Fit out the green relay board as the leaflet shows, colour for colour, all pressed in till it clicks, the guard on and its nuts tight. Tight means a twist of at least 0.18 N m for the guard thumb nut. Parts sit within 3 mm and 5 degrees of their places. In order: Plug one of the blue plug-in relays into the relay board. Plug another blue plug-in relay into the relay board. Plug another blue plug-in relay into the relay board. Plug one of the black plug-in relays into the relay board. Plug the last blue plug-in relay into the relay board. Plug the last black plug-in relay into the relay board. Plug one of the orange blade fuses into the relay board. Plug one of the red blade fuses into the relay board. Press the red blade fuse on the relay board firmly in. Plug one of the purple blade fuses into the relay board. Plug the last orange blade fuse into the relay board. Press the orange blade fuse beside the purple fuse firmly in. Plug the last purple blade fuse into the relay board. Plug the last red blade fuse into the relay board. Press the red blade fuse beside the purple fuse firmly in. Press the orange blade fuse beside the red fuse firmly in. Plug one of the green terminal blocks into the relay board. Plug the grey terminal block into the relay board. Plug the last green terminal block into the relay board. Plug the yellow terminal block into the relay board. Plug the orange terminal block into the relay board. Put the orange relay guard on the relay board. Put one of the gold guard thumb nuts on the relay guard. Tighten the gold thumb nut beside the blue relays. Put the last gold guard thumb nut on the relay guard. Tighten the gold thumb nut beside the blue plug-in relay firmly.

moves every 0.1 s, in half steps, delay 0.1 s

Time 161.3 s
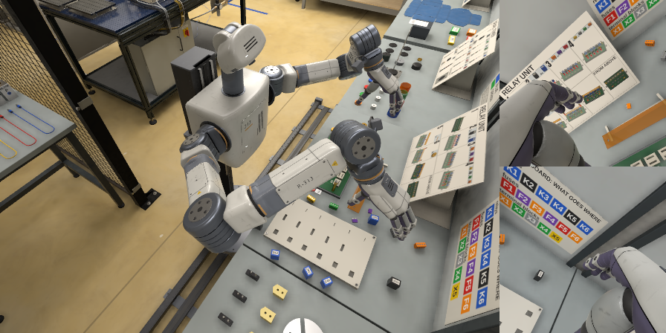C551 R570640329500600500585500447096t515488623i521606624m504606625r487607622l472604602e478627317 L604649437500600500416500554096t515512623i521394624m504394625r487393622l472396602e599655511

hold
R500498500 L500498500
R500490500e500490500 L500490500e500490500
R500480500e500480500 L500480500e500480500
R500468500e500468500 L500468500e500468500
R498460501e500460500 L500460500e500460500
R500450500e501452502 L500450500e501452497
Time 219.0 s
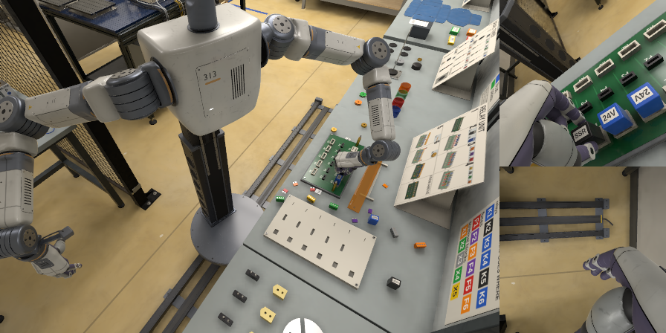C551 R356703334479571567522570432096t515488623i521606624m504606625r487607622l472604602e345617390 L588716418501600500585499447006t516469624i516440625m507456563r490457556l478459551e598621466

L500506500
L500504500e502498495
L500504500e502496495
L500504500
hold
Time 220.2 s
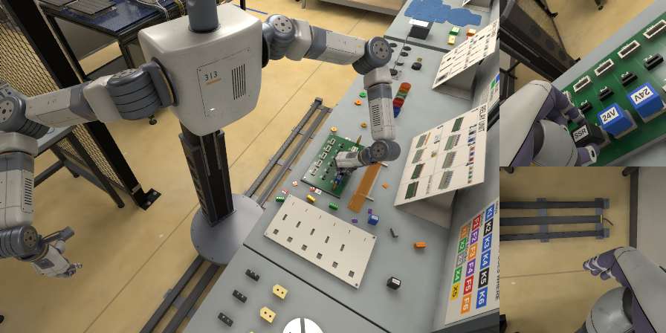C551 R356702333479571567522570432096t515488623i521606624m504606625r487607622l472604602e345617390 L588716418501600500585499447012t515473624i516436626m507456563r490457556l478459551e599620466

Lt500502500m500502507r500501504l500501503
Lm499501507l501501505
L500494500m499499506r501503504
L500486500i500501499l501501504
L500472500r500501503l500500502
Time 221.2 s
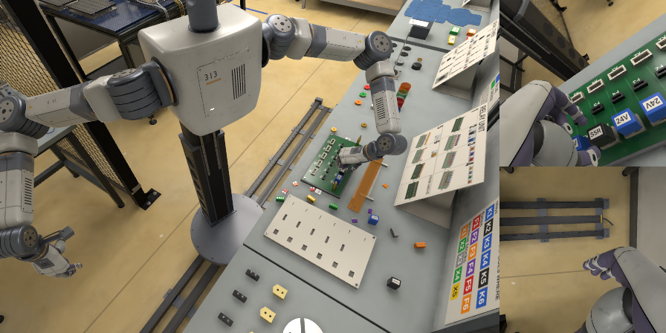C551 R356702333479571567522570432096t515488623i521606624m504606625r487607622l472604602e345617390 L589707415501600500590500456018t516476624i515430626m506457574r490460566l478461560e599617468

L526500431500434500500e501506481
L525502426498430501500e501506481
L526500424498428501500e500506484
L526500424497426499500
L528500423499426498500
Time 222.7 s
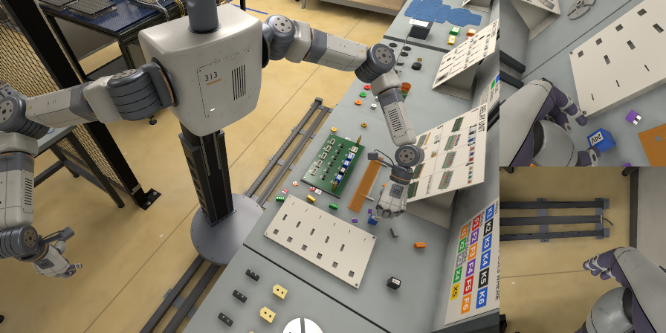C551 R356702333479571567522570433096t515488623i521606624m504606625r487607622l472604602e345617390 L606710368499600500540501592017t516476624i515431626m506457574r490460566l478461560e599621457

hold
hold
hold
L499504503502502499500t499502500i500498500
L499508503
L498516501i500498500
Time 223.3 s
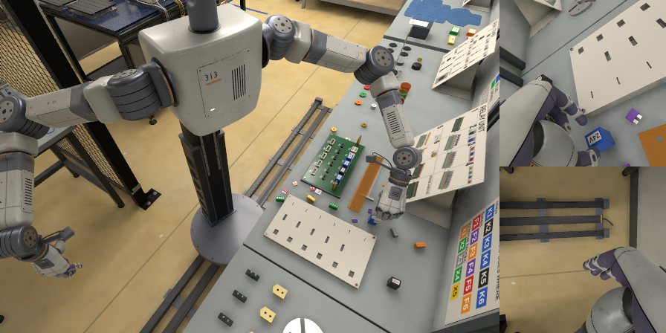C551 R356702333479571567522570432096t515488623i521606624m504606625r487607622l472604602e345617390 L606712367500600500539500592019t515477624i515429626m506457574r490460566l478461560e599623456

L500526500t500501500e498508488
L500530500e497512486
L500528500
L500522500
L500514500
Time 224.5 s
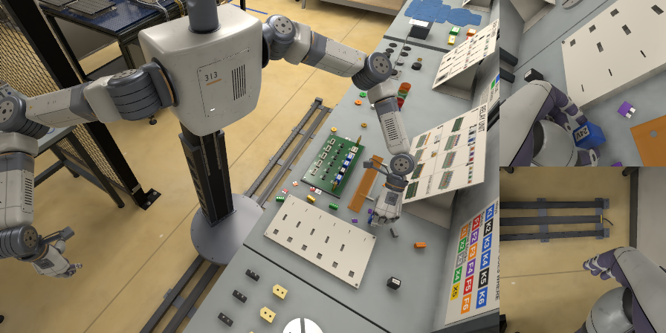C551 R356702333479571567522570432096t515488623i521606624m504606625r487607622l472604602e345617390 L606719367500600500540500592016t515476625i515432626m506457574r490460566l478461560e597626453

Lt500494500i500506500
Lt500495500i500506500
Lt500498499i500503499
Lt500493497i501508497m500500499r500499499l501500499
Lt501487496i502513495m500500497r500500497l501500497
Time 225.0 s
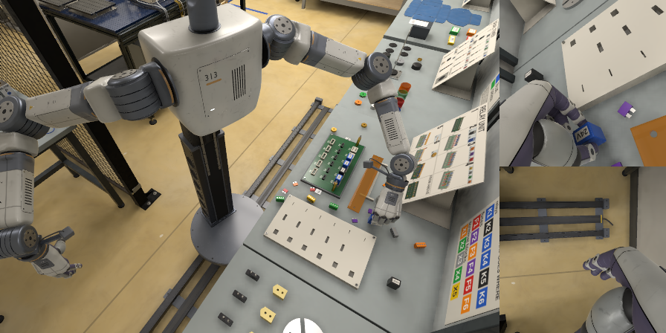C551 R356702333479571567522570432096t515488623i521606624m504606625r487607622l472604602e345617390 L606719367500600500540500592008t515471625i515438626m506457574r490460566l478461560e597626453

Lt501484495i502515495
L500496500i502514496m500500497r500500497l501500497
L500492500t502485496m500500497r500500497l501500497
L500480500m500500497r500500497
L500466500m500500497r500500497l500500498
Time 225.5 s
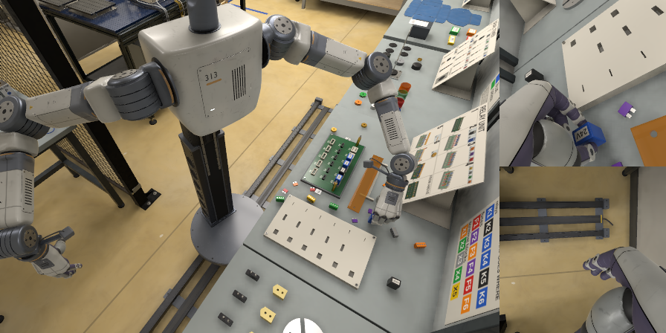C551 R356702333479571567522570432096t515488623i521606624m504606625r487607622l472604602e345617390 L606718367500600500540500592007t515470624i515439626m506456570r490460562l479461556e597626453

L500462500
L501472502m500500497r500499497l500500498
L500484500
Lm500500497l500499498
Lm500500497r499499499
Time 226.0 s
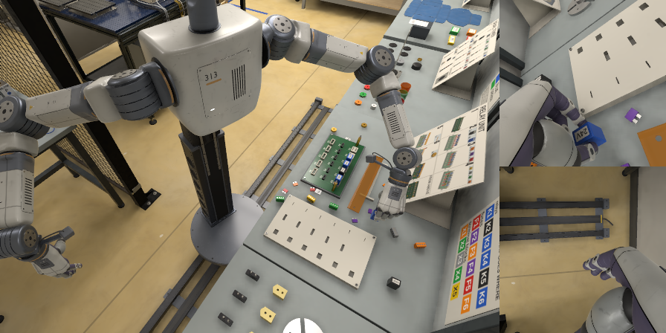C551 R356702333479571567522570432096t515488623i521606624m504606625r487607622l472604602e345617390 L606711368500600500539500592007t515470624i515439626m506456566r491460558l479461553e599622456

hold
hold
L499490507500504500500m500499499r500499499l500499499
L500482516500510500500
L502476540500524500500
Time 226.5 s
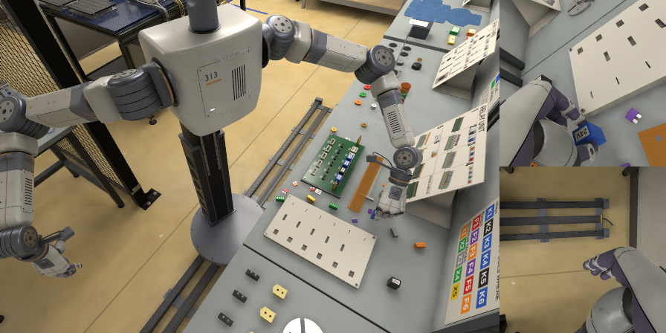C551 R356702333479571567522570433096t515488623i521606624m504606625r487607622l472604602e345617390 L606711368500600500540500592007t515470624i515439626m506456563r490459557l479459551e599622456

L501478568500538500500r500498499l500499500
L504484598500554500500e500486548
L504494619501566502500e497490548
L508498629499574503500e497490540
L508500629499576503500
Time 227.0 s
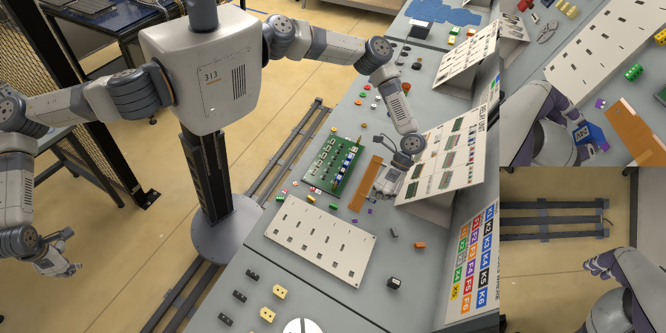C551 R356702333479571567522570432096t515488623i521606624m504606625r487607622l472604602e345617390 L607706386501600500569500572007t515469624i515439626m506455563r490457556l478458551e599619466

L509500628501574502500
L509502630501574502500
L507502631501574502500
L505502632501576502500
L505502632503576501500
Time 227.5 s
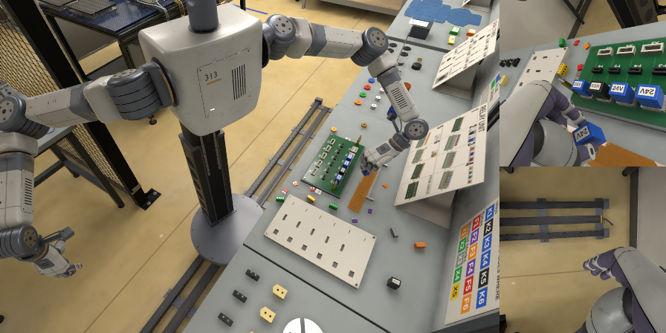C551 R356702333479571567522570432096t515488623i521606624m504606625r487607622l472604602e345617390 L609706417499600498599501517007t515469624i515439626m506455563r490457556l478458551e597616476

L507502627503574501500e494476535
L506504618503568501500
L507506604503560501500
L506516577503544501500
L504526548503528501500
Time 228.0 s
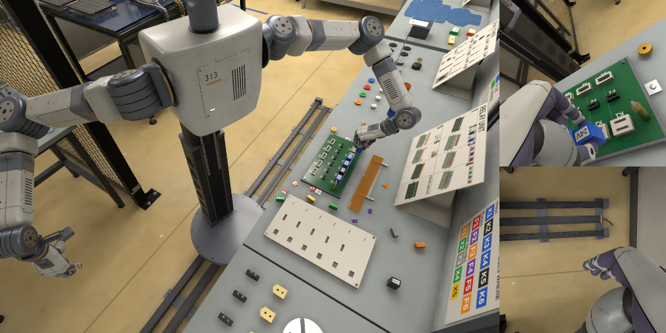C551 R356702333479571567522570432096t515488623i521606624m504606625r487607622l472604602e345617390 L610707447498600500591501459007t515469624i515439626m506455563r490457556l478458551e595611486

L501526522503514501500
L501518506
hold
L500502500
hold
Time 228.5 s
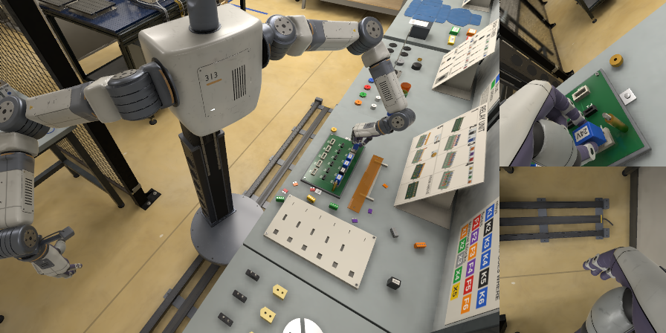C551 R356702333479571567522570433096t515488623i521606624m504606625r487607622l472604602e345617390 L611712453498600501585503447007t515469624i515439626m506455563r490457556l478458551e595613486

hold
hold
L500502500
L498506501
L498508501
L498508501
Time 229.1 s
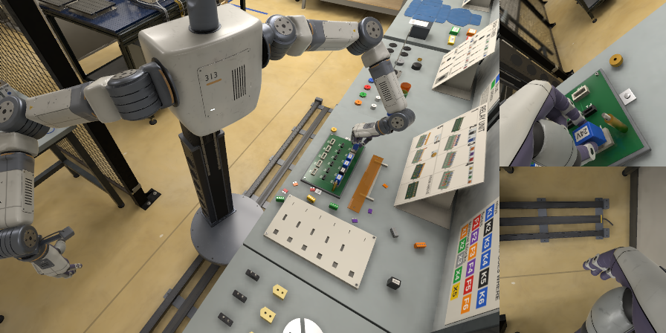C551 R356702333479571567522570433096t515488623i521606624m504606625r487607622l472604602e345617390 L611712454498600501585502448007t515469624i515439626m506455563r490457556l478458551e595613486

L499508498
L499508498
hold
hold
L501508502t502483495i503518493
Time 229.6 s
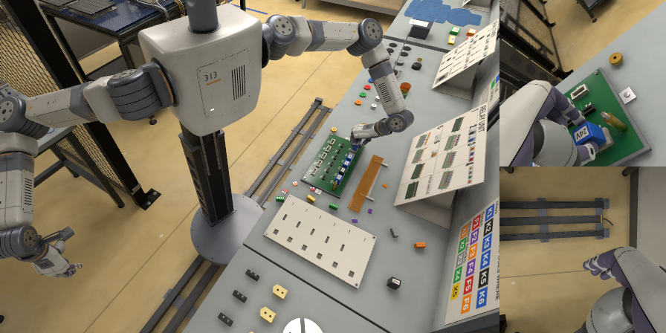C551 R356702333479571567522570433096t515488623i521606624m504606625r487607622l472604602e345617390 L610713453498600501585502448007t515469624i515439626m506455563r490457556l478458551e595613485

L501512502t503475490i505526488r500501501
L500520500t503473489i505527487
L500524500r499500500
L500526500
L501522502
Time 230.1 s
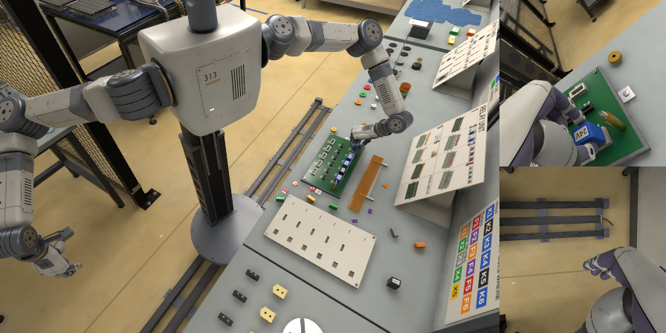C551 R356702333479571567522570433096t515488623i521606624m504606625r487607622l472604602e345617390 L610715453498600501585502448007t515469624i517440625m506455563r490457556l478458551e595614484

L501520502
hold
L501516502
L501510502
L501506502
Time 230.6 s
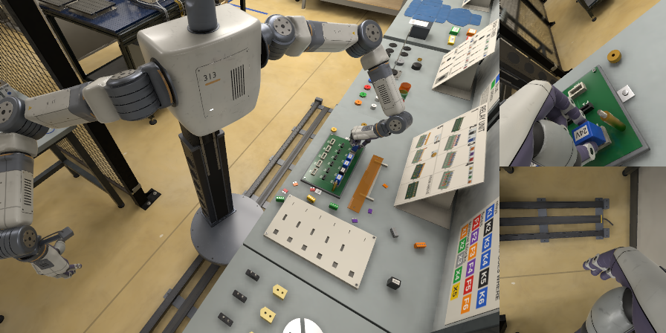C551 R356703333479571567522570433096t515488623i521606624m504606625r487607622l472604602e345617390 L610715454498600501585502448007t515469623i517440625m506455563r489457556l478458551e595615484

L503502501
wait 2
Lt502479493i502520492
Lt501493498i501507498
Lt500501500i501499500
Lt501503500i501497500
Lt500505500i500496500
